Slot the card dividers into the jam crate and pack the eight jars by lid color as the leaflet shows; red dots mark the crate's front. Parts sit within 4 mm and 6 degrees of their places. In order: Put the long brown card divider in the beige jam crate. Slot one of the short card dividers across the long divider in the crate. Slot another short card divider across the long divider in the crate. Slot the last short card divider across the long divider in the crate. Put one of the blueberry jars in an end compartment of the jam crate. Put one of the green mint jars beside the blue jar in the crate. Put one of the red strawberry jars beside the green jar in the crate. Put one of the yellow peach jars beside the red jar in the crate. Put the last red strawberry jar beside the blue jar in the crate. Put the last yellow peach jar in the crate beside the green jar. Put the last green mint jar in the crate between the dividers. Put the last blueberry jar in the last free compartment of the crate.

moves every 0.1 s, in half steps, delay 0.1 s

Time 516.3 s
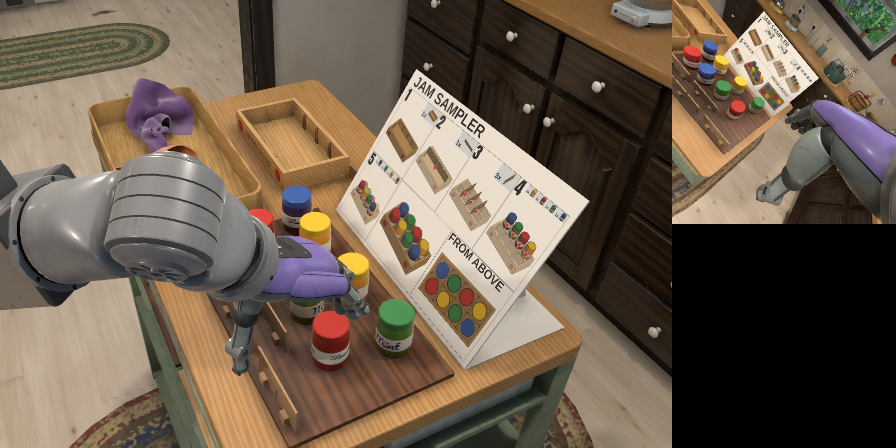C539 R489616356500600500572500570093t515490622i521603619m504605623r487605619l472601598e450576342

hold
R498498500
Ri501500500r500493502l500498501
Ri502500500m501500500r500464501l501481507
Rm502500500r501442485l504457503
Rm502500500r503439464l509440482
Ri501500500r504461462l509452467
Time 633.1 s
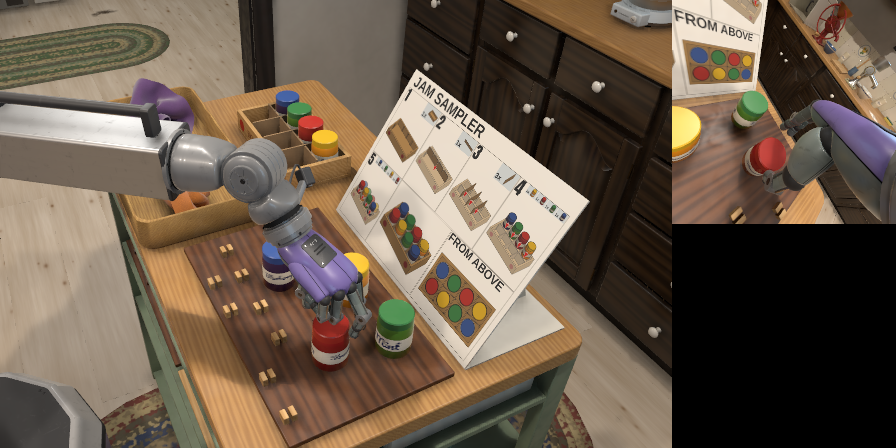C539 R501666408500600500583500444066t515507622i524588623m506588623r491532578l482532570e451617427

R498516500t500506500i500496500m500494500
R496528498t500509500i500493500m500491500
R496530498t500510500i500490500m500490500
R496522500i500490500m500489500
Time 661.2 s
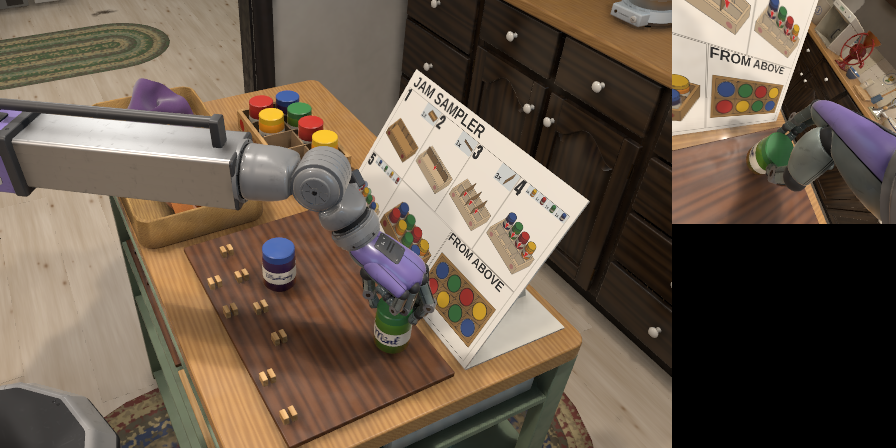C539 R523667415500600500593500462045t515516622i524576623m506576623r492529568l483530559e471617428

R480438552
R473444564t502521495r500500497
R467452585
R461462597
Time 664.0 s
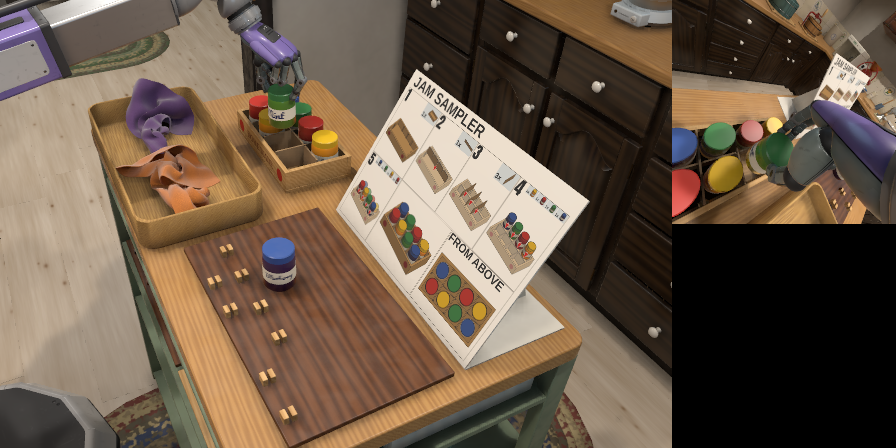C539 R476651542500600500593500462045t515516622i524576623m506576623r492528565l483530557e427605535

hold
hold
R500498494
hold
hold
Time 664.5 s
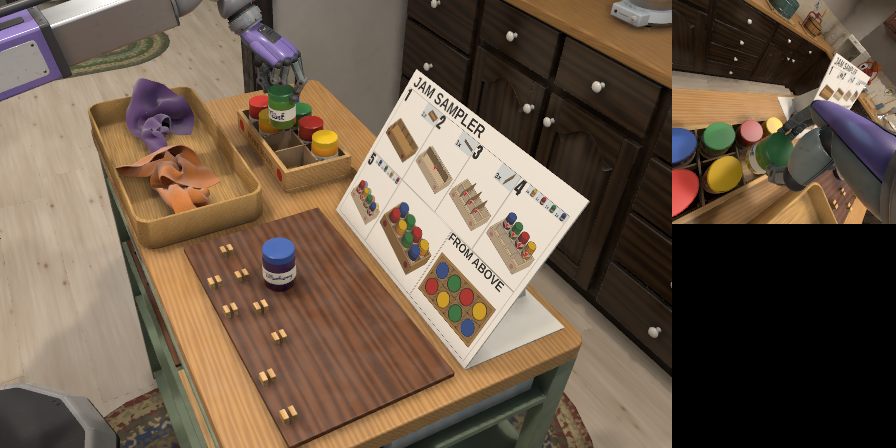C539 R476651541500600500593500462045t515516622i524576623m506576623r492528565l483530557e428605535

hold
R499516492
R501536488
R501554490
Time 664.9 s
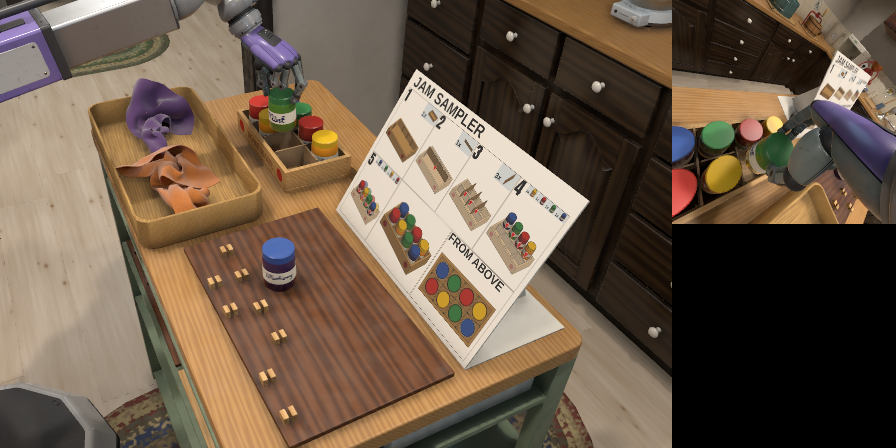C539 R476655540500600500593500462045t515516622i524576623m506576623r492528565l483530557e428608534

R502560496
R500560496
R500554496
R500542498
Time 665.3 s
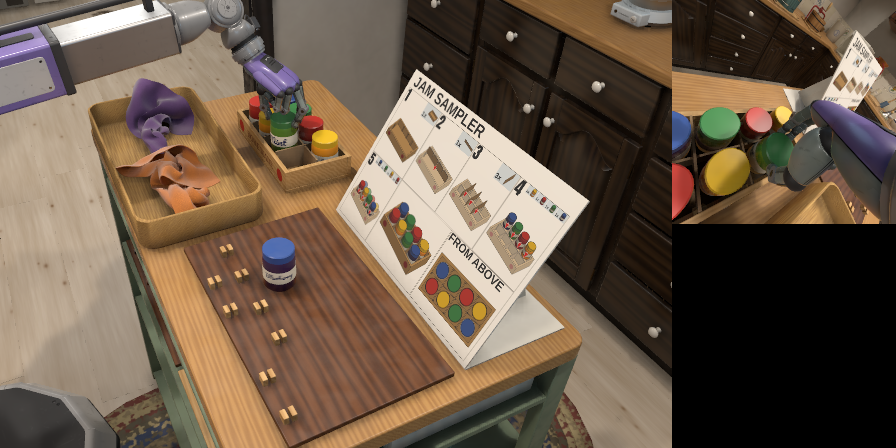C539 R477669539500600500593500462045t515516622i524576623m506576623r492528565l483530557e428619533

R498526500
R498510498
R498500498
hold
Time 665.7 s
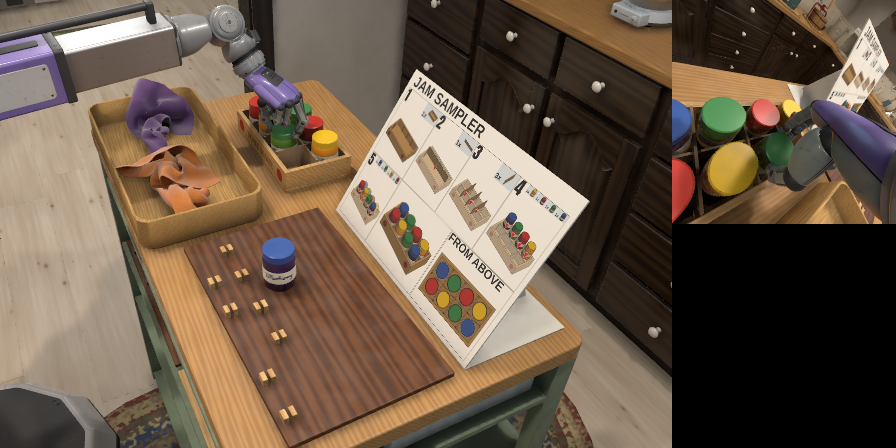C539 R476672540500600500593500462045t515516622i524576623m506576623r492528565l483530557e428623533

hold
Rt500511498i499495499m500494498
R498498496t500499500i500499500m500499500r500501500
Ri500501500m500501500r500501500
Rm500501500r500499500
Rt500499500i500501500m500501500r500499500
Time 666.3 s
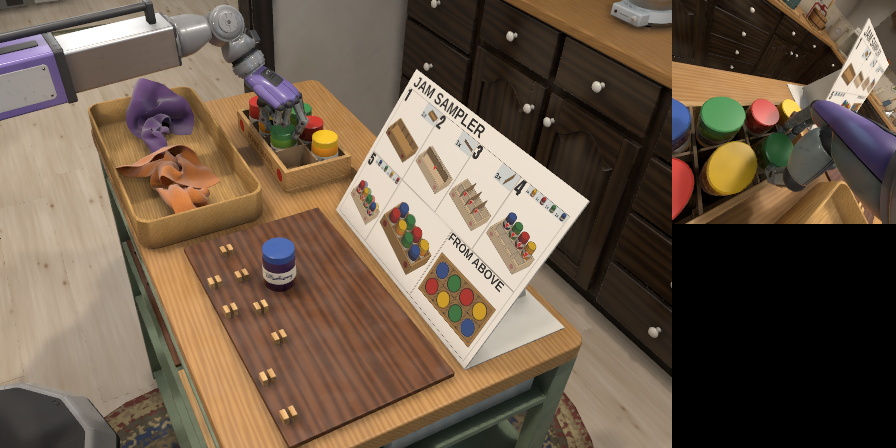C539 R476672539500600500593500462048t515514622i524577623m506577623r492529565l483530557e428622533

Ri500501500m500501500
R500498498t500495500i500505500m500505500
Rt500493500i499509500m500509500r499501505l500499504
R501486492t500493500i499510500m500509500r499501506l500501508
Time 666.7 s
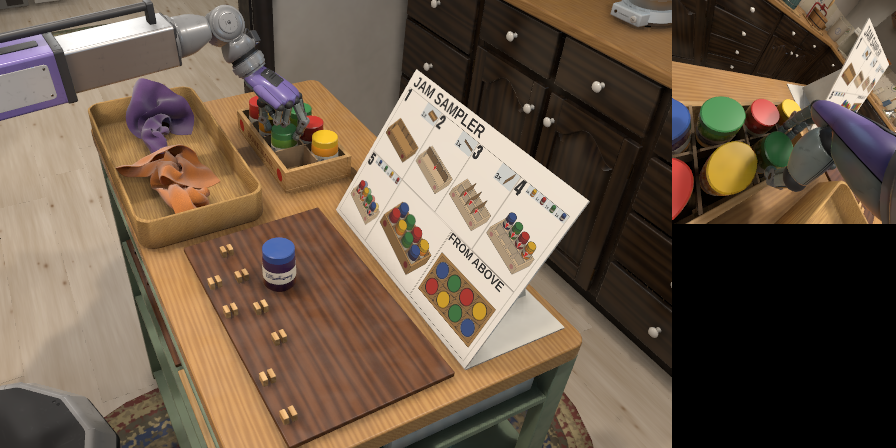C539 R476672539500600500593500462057t515510622i524582623m506582623r492528566l483530558e428623533

R501470482t500497500i499506500l500501507
R501464456r500501503
R500470428r500501503l500502507
R500480404r500501503
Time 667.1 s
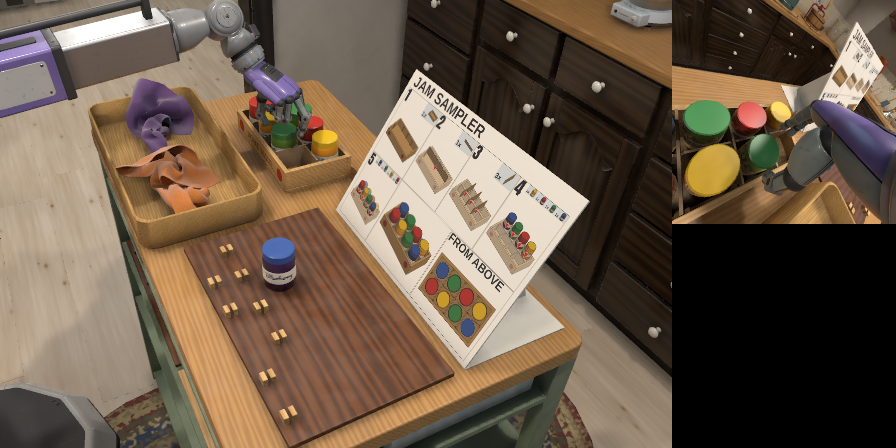C539 R477666529500600500593500463066t515507622i523589623m506588623r492530574l482531567e428618525

R500484396r500501503
R499492390r499501503
R501498386
R503500385
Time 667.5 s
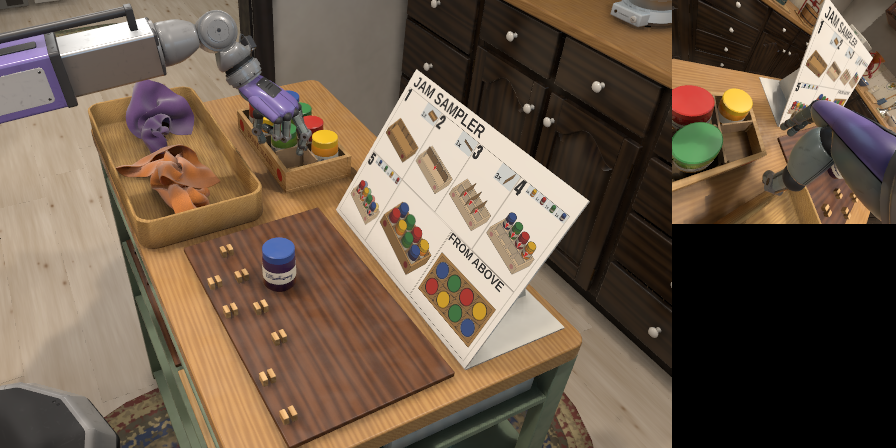C539 R477664509500600501593500463066t515507622i523589623m506588623r491531578l482532570e427616506

R503496387l500500501
R504496391
R504498393
R504500395
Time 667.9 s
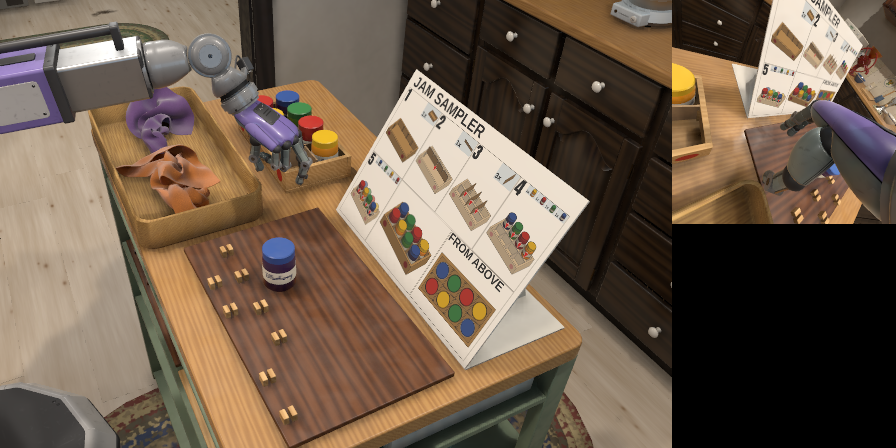C539 R478664483500600501593500463066t515507622i523589623m506588623r491531579l482532570e427616487

R504500397
R502500396
R500498392
R498500400
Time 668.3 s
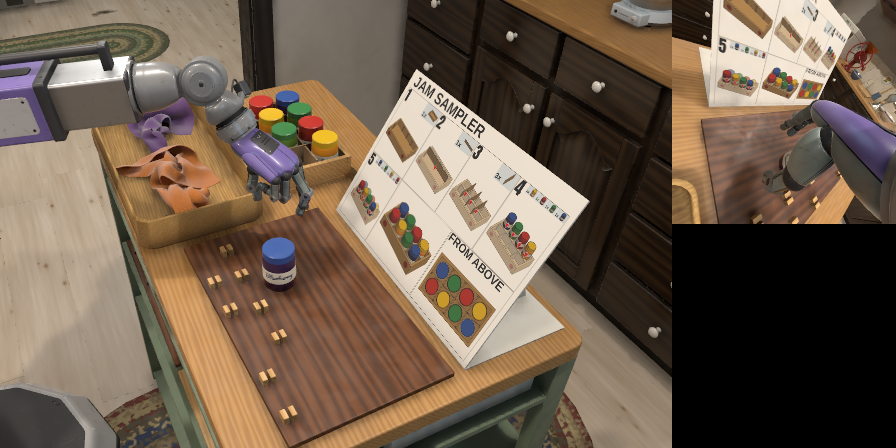C539 R479664464500600501593500463066t515507622i523589623m506588623r491531579l482532570e427617469

R497504414
R499510436
R503514456
R502510476
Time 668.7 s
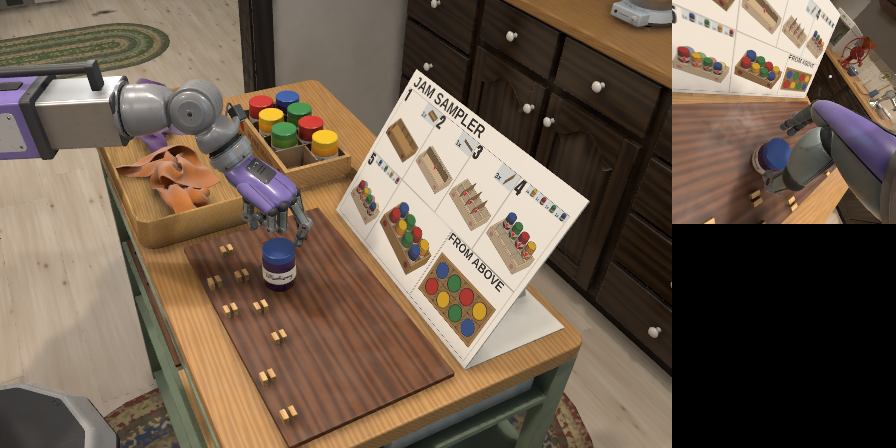C539 R479667449500600501593500463066t515507622i523589623m506588623r491531579l482532570e427618457

hold
hold
hold
hold
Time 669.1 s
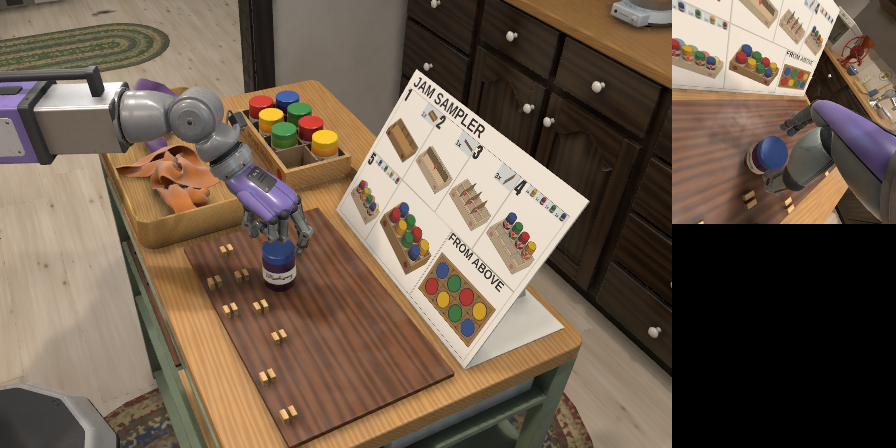C539 R479667449500600500593500462066t515507622i523589623m506588623r491531579l482532570e427619456

hold
R498500502
hold
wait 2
R500512498t500503500i500497500m500497500
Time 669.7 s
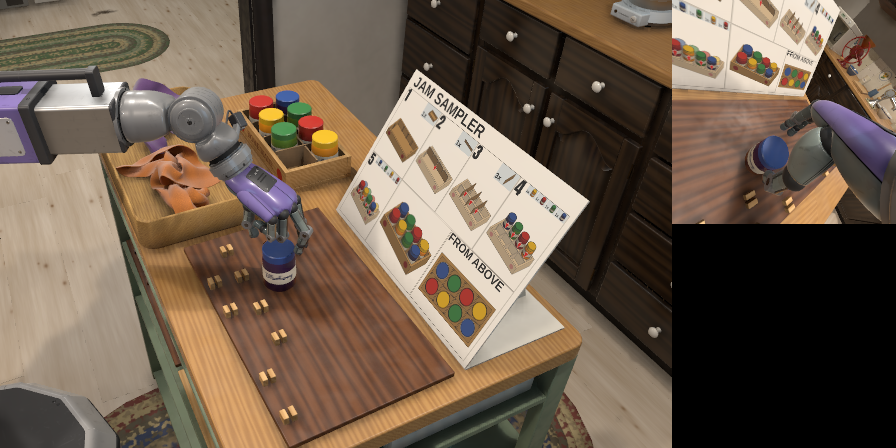C539 R479667449500600500593500462066t515507622i523589623m506588623r491531579l482532570e427619457

R502524496t500507500i500493500m500494500
R502528494t500510500i500491500m500491500
R500524496t500510500i500490500m500489500
R500514498i500489500m500489500
